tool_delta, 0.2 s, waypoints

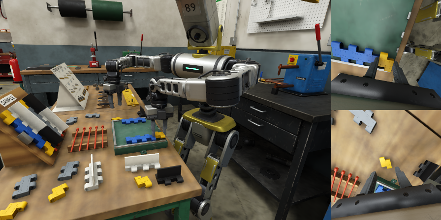R -266 316 948, 0 100 0, 49 0 87, 51. L -20 355 700, 1 100 0, 95 -1 31, 38. Base. Camera 412, 1 34 94, 100 -2 0

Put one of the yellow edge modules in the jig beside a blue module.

R500500500 L498500499500500500490 B500500500
